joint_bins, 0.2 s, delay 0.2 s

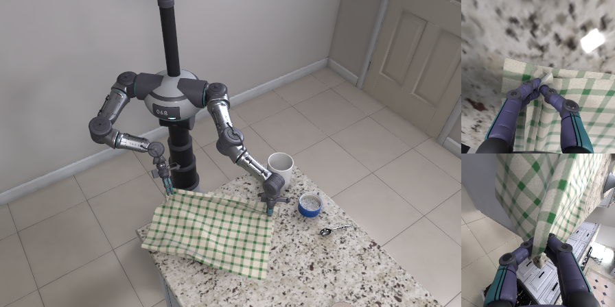R joints 80 14 77 106 -151 -60 71, 364 68 968, 60 41 -69, 50 48 72, 0, tips 0 -6 97, 8 4 99, -8 3 98. L joints 86 18 -68 47 78 -72 117, 354 460 929, 0 0 -100, 100 2 0, 0, tips 0 7 97, 8 -1 99, -8 -2 96. Torso joints 406. Camera 1253 469 2186, -68 -12 -73, -19 98 1

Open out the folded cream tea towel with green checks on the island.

126 127 127 126 126 129 129 0 128 128 128 128 128 128 128 128 128 130 128 127 129 127 127 127 1 128 128 128 128 128 128 128 128 128 128
